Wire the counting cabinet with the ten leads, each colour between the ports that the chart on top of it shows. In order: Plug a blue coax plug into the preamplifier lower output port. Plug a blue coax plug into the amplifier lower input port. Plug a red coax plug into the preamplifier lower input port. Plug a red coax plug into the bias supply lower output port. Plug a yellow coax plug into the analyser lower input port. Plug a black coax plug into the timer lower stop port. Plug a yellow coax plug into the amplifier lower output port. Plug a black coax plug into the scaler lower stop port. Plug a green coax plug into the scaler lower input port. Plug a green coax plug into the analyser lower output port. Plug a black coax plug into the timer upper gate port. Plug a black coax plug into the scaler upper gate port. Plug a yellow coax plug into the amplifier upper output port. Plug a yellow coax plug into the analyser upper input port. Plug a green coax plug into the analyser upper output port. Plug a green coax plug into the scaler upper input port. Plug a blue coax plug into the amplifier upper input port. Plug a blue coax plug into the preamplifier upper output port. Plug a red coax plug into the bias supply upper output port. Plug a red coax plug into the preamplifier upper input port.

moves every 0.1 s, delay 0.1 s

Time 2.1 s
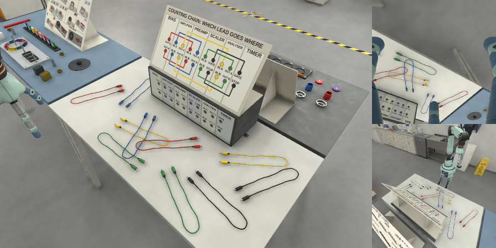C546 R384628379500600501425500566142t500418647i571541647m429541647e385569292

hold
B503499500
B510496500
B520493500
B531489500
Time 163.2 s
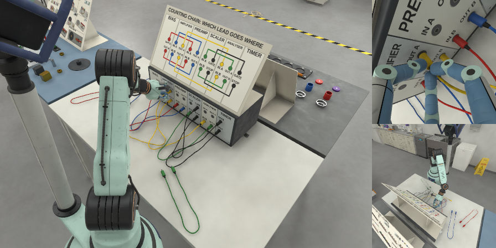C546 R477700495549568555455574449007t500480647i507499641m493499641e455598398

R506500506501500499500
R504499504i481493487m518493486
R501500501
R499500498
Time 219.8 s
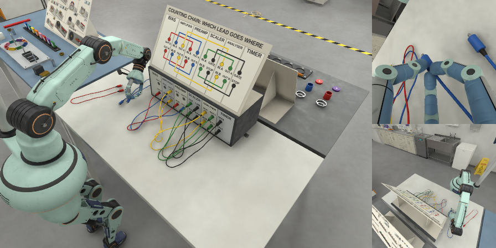C546 R429716508486556419509583556008t500481647i508498641m492498640e405635493

R512488490500469502500
R513489491498468502500
R513491492498469501500
R514492492497469502500
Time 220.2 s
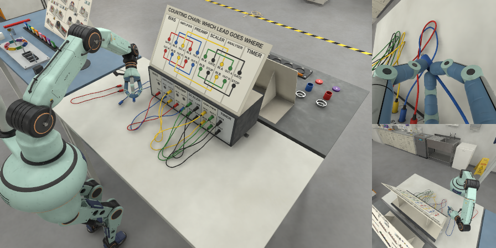C546 R436711504522556420482583553007t500481647i508498641m492498640e397622491

R514492492497470503500
R515493493496470503500
R514493494496470503500
R514493494495470503500
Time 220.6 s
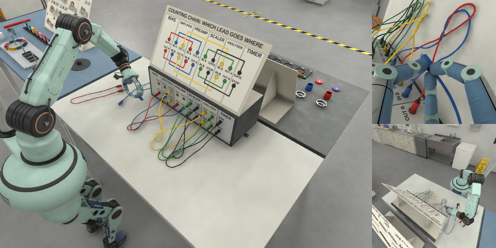C546 R443708501552553434458584534007t500481647i508498641m493498640e392611487

R515493494494470503500
R515494495494470503500
R514494495494470503500
R513494495493470503500
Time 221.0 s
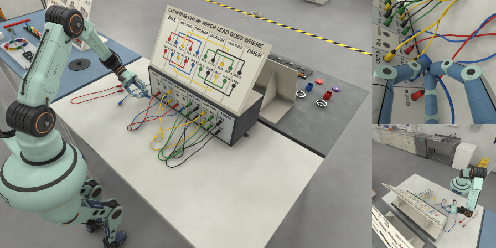C546 R450705499575551458445583504007t500481647i507498641m493498640e390600479

R513493495492471503500
R513493495492472502500
R512493496492472502500
R511493496491472501500
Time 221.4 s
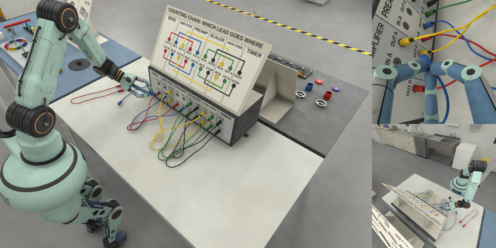C546 R456702498585551487447580470007t500481647i507498641m493498640e390592470

R510492496490471501500
R509492496490471501500
R508493497490472500500
R508494498489473499500
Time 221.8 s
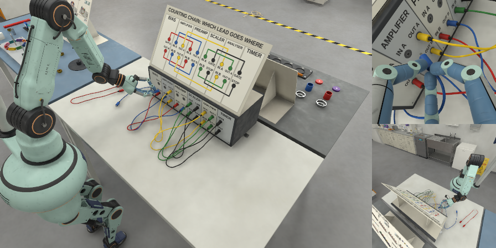C546 R460699497584552516466572439007t500480647i507498641m493498640e392586459

R508496499489476498500
R509499501490480497500
R508502504493487497500
R508504505496493497500
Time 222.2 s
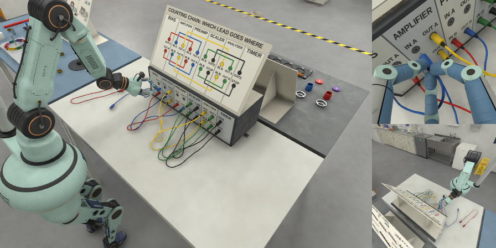C546 R464699498579553532489562423007t500480647i507498641m493498641e395584454

hold
R501501501
hold
hold
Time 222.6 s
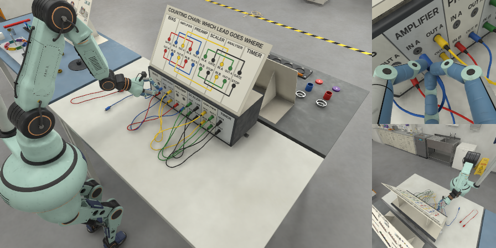C546 R465700499579552533492562422007t500480647i507498641m493498641e396585455

R502501503500502500500
R503502506499503501500
R503502507
R503502505499501500500
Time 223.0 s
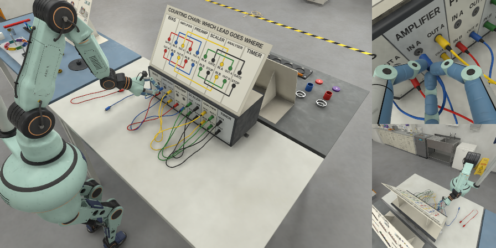C546 R466700501579553530489561421007t500480647i507498641m493498641e396586456

R503502503
R503501503
R503500504
R504499505
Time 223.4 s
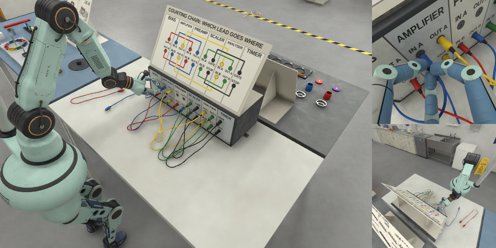C546 R467701502579553530489560421007t500481647i507499641m493499641e397587457

R505499506
R506499508
R507499508
R507499508
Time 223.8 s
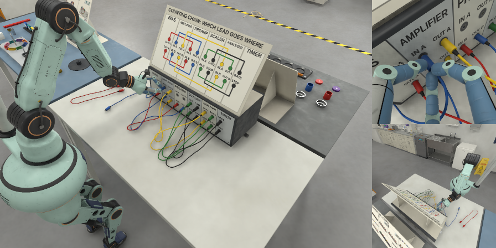C546 R468700504579553529489560421007t500481647i507500641m493500641e397587458

R506500506
R504499505m516495490
R502500502i485494490
R499500498
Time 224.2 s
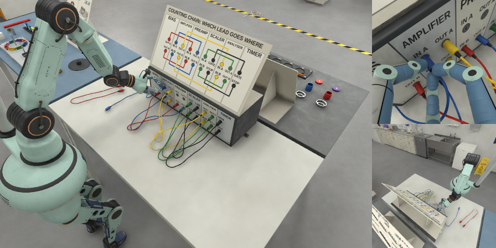C546 R468700504579553529489560421007t500481647i507502641m492502641e397587458

R498501496
R497501496
hold
R498499498
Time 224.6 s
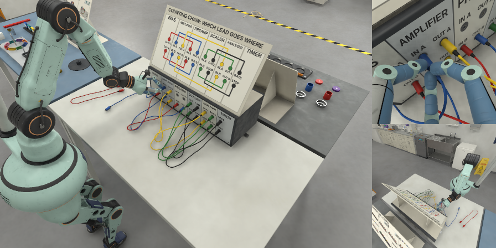C546 R468701503579553530489560421007t500480647i508498641m493498641e398587458

hold
hold
Rt500497500i506508503m495508503
Rt500496500i518515507m482515507
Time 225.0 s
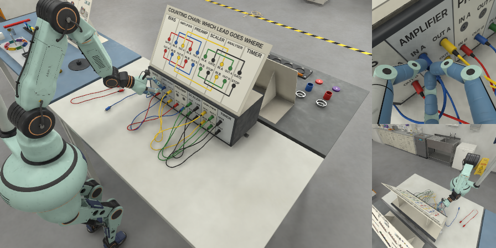C546 R468701503579553530489560421008t500480647i508498641m493498641e397587458

Ri520517507m480517507
Rt500499500i513512505m486512505
R499499500i501503501m498503501
R495493499501501500500i496499499m504499499
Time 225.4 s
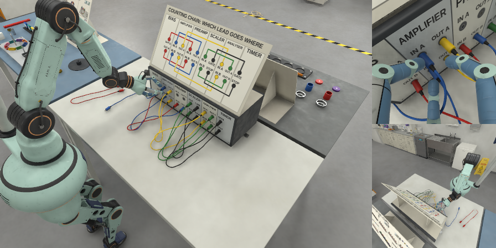C546 R467700503579553530489560421037t500477647i524514648m476514648e397587457

R490486498501504499500i496497499
R486486498504511498500m503498499
R483489499508519498500
R483497501510525498500
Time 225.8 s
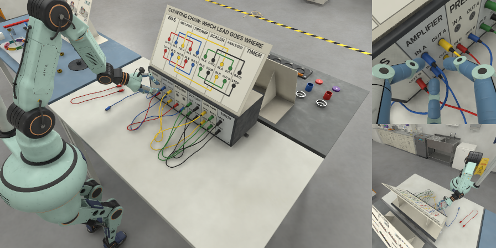C546 R462695502584550520479566428030t500477647i520512647m480512646e391584458

R483503502511528498500
R483506502512529497500
R482507502512530497500
R481508502511530497500
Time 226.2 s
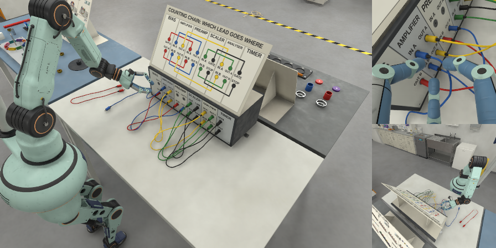C546 R454697502589545491456578456030t500477647i520511647m480511646e387590469

R480508502511529497500
R479509502511529496500
R479509502510529496500
R479508503510529497500
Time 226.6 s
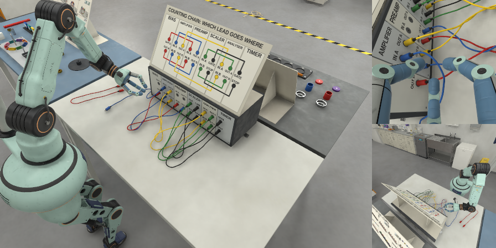C546 R445700502581545461448585490030t500477647i520511647m480511646e385599479

R478508504510530497500
R479508503509530497500
R478509504509530497500
R478509505508530497500
